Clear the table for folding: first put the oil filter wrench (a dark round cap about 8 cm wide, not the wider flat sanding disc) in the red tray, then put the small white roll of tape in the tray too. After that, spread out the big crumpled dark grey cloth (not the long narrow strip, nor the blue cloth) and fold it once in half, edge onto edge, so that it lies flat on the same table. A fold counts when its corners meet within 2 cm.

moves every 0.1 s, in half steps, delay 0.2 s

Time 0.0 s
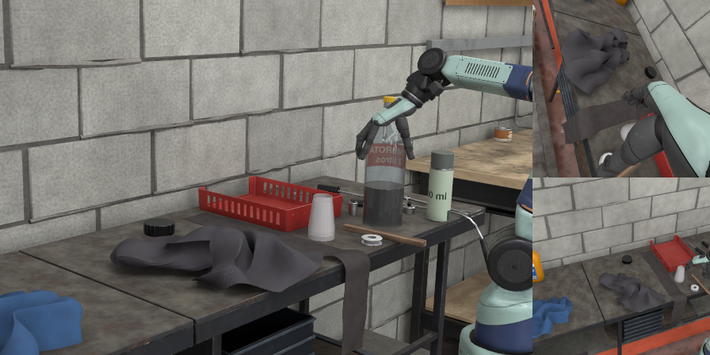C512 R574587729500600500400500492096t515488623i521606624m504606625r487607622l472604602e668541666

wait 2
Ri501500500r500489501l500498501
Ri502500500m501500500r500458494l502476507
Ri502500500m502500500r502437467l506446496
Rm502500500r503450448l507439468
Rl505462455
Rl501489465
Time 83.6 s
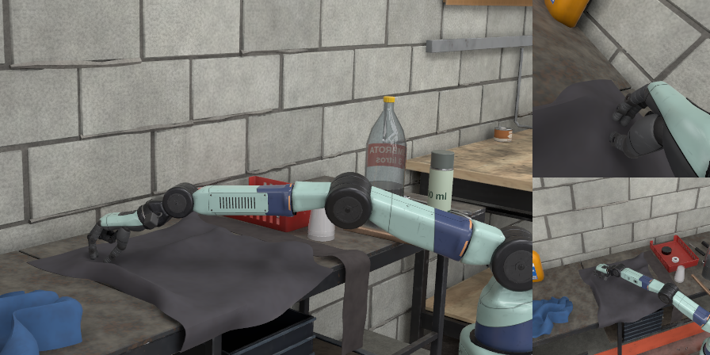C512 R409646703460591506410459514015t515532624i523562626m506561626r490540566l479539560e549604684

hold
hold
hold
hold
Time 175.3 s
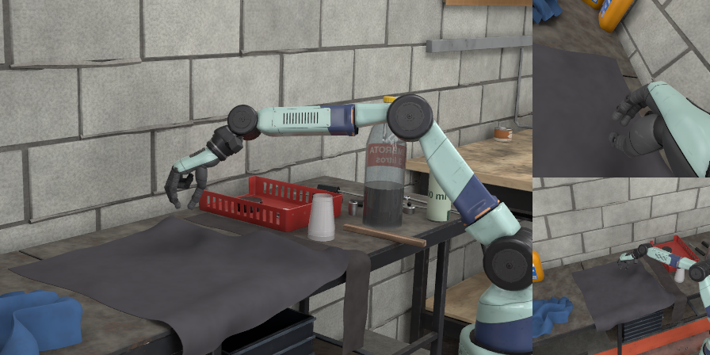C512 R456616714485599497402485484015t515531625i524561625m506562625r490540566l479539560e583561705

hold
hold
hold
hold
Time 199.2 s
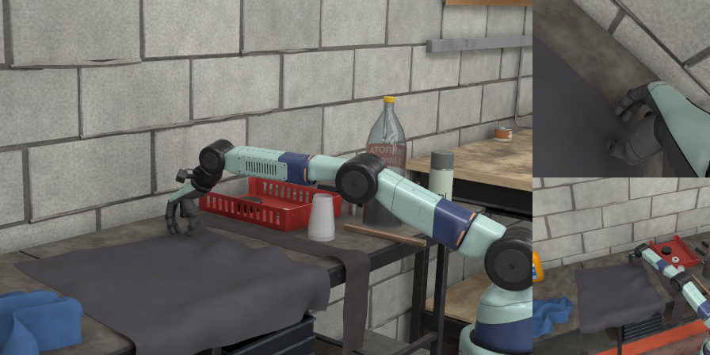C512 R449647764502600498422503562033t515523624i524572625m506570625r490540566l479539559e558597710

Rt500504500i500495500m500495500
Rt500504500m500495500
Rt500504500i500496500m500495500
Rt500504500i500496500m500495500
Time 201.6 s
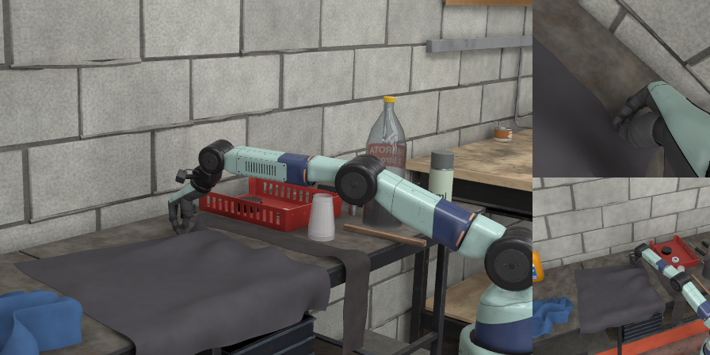C512 R449648764503600497422504562000t513548623i519554624m508555623r490540563l479539556e558598710

Ri501483492r500500497l500500498
R504510501l500500498
Rr500501497l500501498
R504510499l500501498
hold
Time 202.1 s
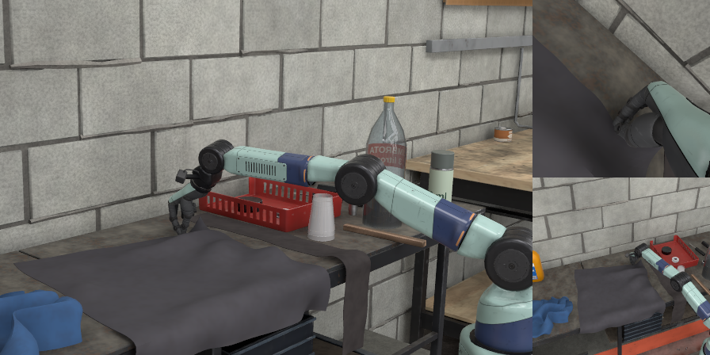C512 R449648764503600497422504562000t513548623i519554624m508555623r490540559l479540553e558598710

Rr500501499l500501499
Rl500501499
Rr500501499
Rr499501499
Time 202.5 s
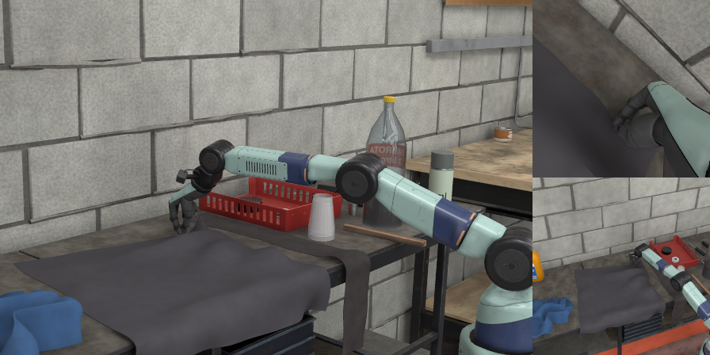C512 R450648764503600497422504562000t513548622i519554624m508555623r490541557l478542551e558597710

R503510499r499502499
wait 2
R503506499
R503488499502498501500t506525486i502488495m498491495r500500501l500500501
R503468499505496504500t502492502i504509503m500511502r500498504l501498504
R502450494506494506500t501458504i503535503m499536503r500497508l501498506
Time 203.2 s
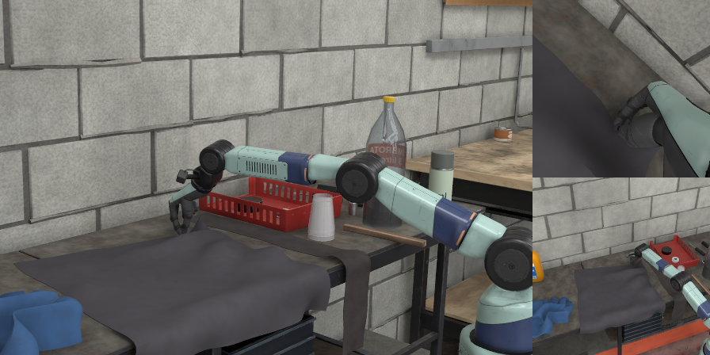C512 R450648764503600497422504562000t513548622i519554624m508555623r490543556l478542551e559596710

R503446491506494508500t500448503i502541501m500541502r500498505l501498506
R507458487504496506500t500455500i500531499m498528501l500499504
R508474484i500517497m499515498r500500502l500499503
R511486481m499506499l500500502
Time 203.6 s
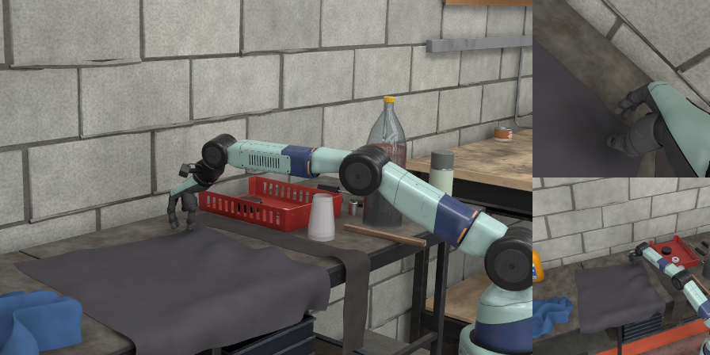C512 R450642763501600500420501560054t515516627i523584628m508586627r490540562l479540557e561591709

R510494478r500500502
R512498477r500500502
R512500477
R510500482
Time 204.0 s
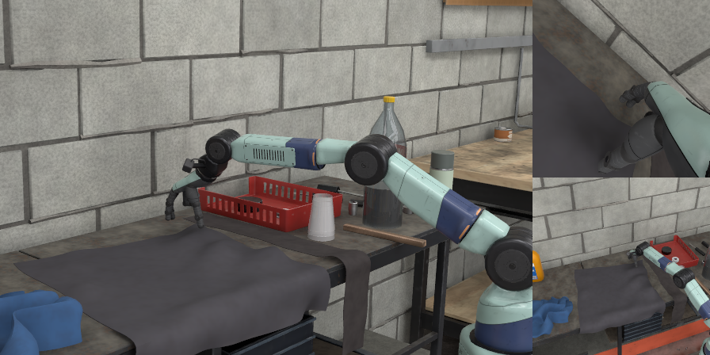C512 R452638761499600501420499560091t515494625i523600625m506600625r490540564l478539559e563584706

hold
hold
hold
hold
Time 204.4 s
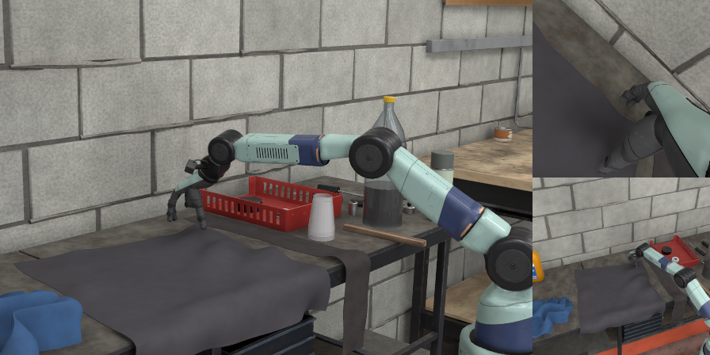C512 R453639758499600501420499560092t515494625i523601625m506600625r490540566l478539560e565580703

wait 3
R501516498
R501532496
R504544495501500503500
R503544497
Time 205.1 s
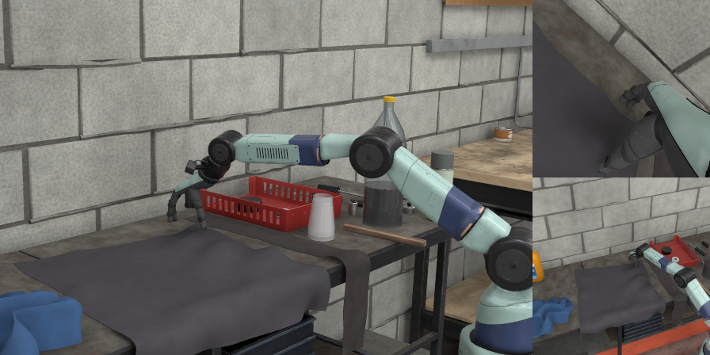C512 R453639757499600501420499560092t515494625i523601625m506600625r490540566l478539560e565580703

R503538499
R502532501
R502522501
hold
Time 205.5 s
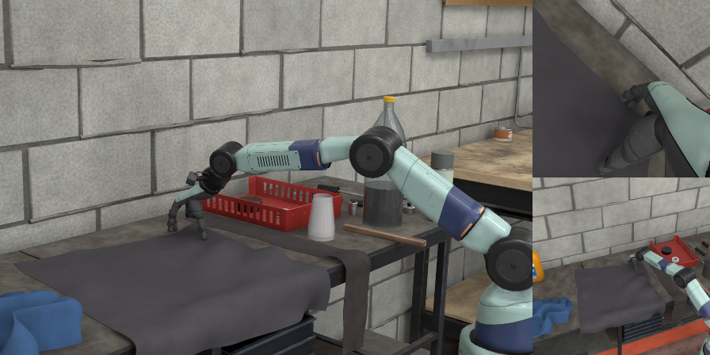C512 R454646757498600501420498560092t515494625i523601625m506600625r490540566l478539560e565580702

hold
hold
Rt500503500i500494501m500495500
hold
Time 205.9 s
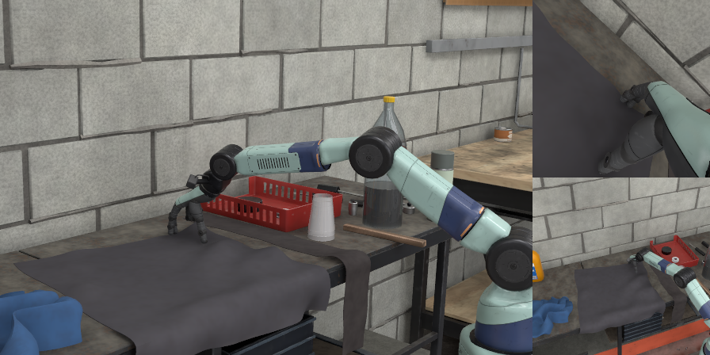C512 R454647757498600501420498560092t515493625i523601625m506600625r490540566l478539560e565580703

Rt500504500i500495500m500495500
R500506500t500505500i500497500m500495500
Rt500506501i500497500m500495500
Rt500507501i500496500m500495500
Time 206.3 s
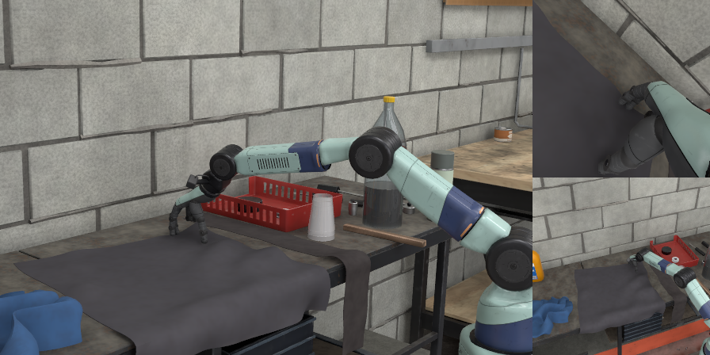C512 R454647757498600501420498560086t515494624i523594626m506595625r490540566l478539560e564580703

Rt501507501m500495500
Ri500497500m500495500
Ri500496500m500495500
Rt501506500m500495500
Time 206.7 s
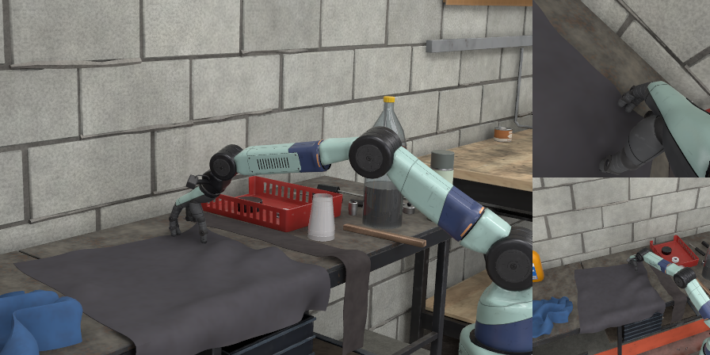C512 R454647757498600501420498560079t514496624i523590626m506590625r490540566l478539560e564580703

Ri500496500m500495500
Rt501507500i500496500m500495500
Rt500508501i500496500m500495500
Rt500508501i500496500m500495500
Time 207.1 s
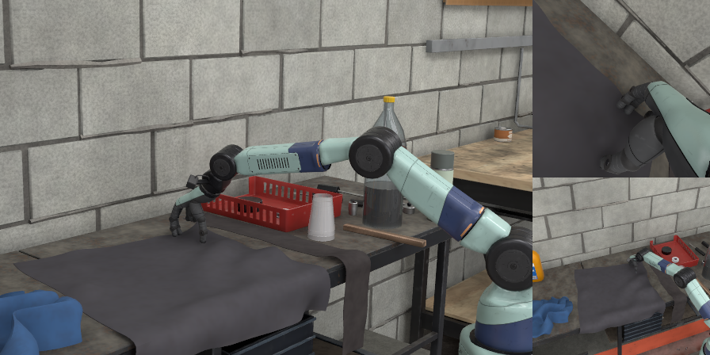C512 R454647757498600501420498560070t515499624i523585626m506584625r490540566l478539560e565580703

Ri500496500m500495500
Ri500496500m500495500
Ri500495500m500495500
Ri500495500m500495500
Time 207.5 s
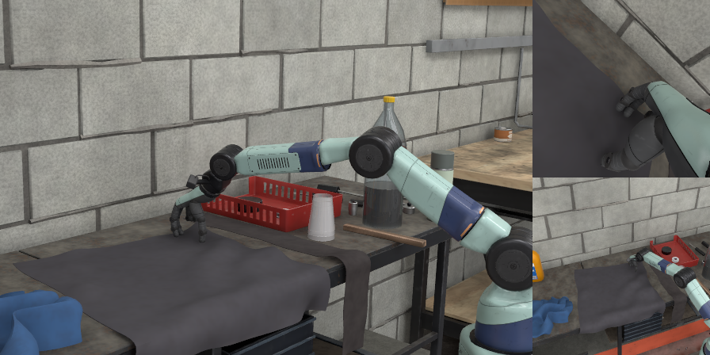C512 R454647757498600501420498560063t514502624i523580626m506579626r490540566l478539560e565580702

Ri500494500m500494500
Rt501501500i500494500
Ri500494500m500494499
Ri500494500m500493499
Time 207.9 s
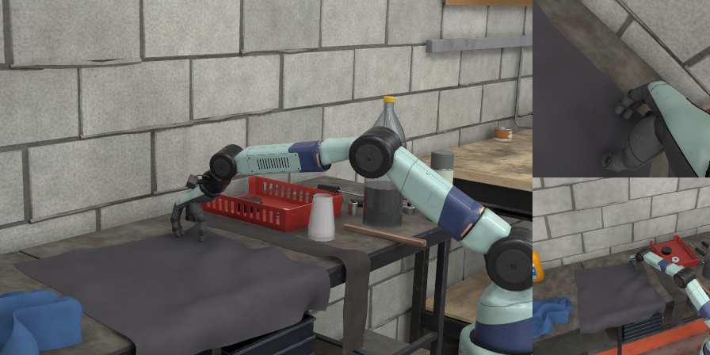C512 R454647757498600501420498560058t514502624i523574626m506575626r490540566l478539560e565580702

Ri500494499
Ri500494500m500494500
Ri500495500m500494500
Ri500496500m500499499
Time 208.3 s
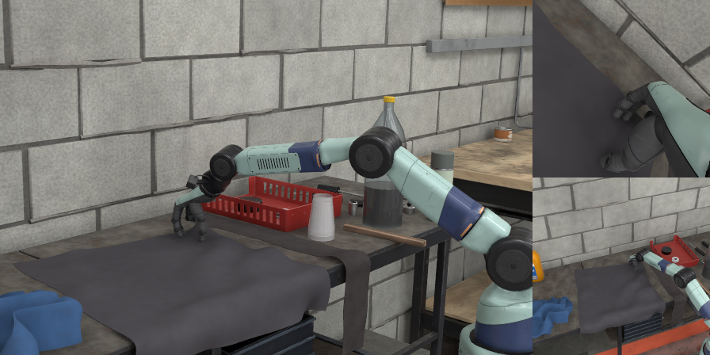C512 R454647757498600501420497560054t515500624i523566625m506572626r490540566l478539560e565580702

Ri500494500
hold
Ri500495500
Ri500493499
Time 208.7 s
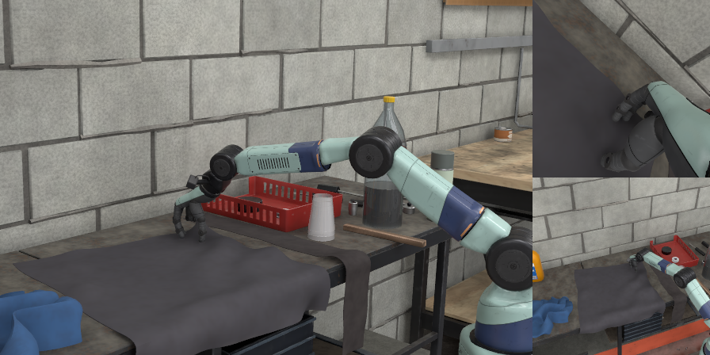C512 R454647757498600501420497560050t515501624i523561626m506571625r490540566l478539560e565580702

Ri500492499
Ri500492499
Ri500493499
Ri499493499
